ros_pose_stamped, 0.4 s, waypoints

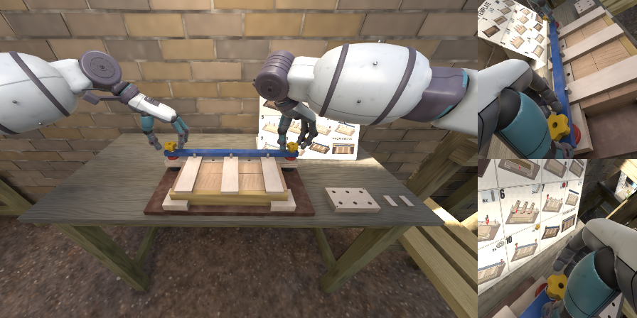R 765 -99 126, 0 1 -100, 49 -87 0, 53, tips 21 21 153, 30 94 154, 6 95 154. L 698 326 126, 0 0 -100, -35 94 0, 53, tips 21 -22 153, 30 -95 155, 6 -95 154. Camera 265 13 418, 79 12 -60, 15 -99 0
right_pose: {position: {x: 0.7649, y: -0.0985, z: 0.1259}, orientation: {x: -0.967, y: -0.256, z: -0.001, w: 0.003}}
right_gripper: {position: 0.0526}
right_thumb: {thumb_x: 0.0208, thumb_y: 0.0214, thumb_z: 0.1531}
right_index: {index_x: 0.0300, index_y: 0.0940, index_z: 0.1545}
right_middle: {middle_x: 0.0060, middle_y: 0.0947, middle_z: 0.1542}
left_pose: {position: {x: 0.6981, y: 0.3262, z: 0.1264}, orientation: {x: 0.179, y: -0.984, z: 0.001, w: 0.000}}
left_gripper: {position: 0.0527}
left_thumb: {thumb_x: 0.0211, thumb_y: -0.0217, thumb_z: 0.1530}
left_index: {index_x: 0.0295, index_y: -0.0948, index_z: 0.1548}
left_middle: {middle_x: 0.0055, middle_y: -0.0948, middle_z: 0.1543}

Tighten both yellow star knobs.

right_pose: {position: {x: 0.7644, y: -0.0975, z: 0.1275}, orientation: {x: -0.892, y: -0.452, z: 0.001, w: 0.001}}
right_gripper: {position: 0.0525}
right_thumb: {thumb_x: 0.0210, thumb_y: 0.0215, thumb_z: 0.1531}
right_index: {index_x: 0.0300, index_y: 0.0939, index_z: 0.1544}
right_middle: {middle_x: 0.0062, middle_y: 0.0952, middle_z: 0.1542}
left_pose: {position: {x: 0.6981, y: 0.3252, z: 0.1287}, orientation: {x: 0.378, y: -0.926, z: 0.000, w: 0.001}}
left_gripper: {position: 0.0529}
left_thumb: {thumb_x: 0.0212, thumb_y: -0.0214, thumb_z: 0.1531}
left_index: {index_x: 0.0297, index_y: -0.0950, index_z: 0.1548}
left_middle: {middle_x: 0.0059, middle_y: -0.0955, middle_z: 0.1543}
